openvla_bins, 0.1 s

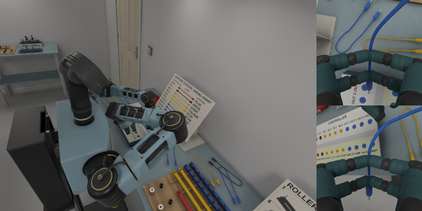R -153 114 944, 21 40 89, 33 83 -45, 0, tips 19 -5 108, 19 5 109, -19 6 108, -19 -6 108. L -3 158 1021, 26 94 22, -78 34 -53, 0, tips 19 5 108, 19 -5 108, -19 -6 107, -19 7 107. Base. Camera 862, 9 -81 -58

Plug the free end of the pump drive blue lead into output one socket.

140 126 129 144 122 105 0 128 128 128 128 128 128 128 128 128 128 128 128 132 123 132 115 123 109 0 128 128 128 128 128 128 128 128 128 128 128 128 128 128 128
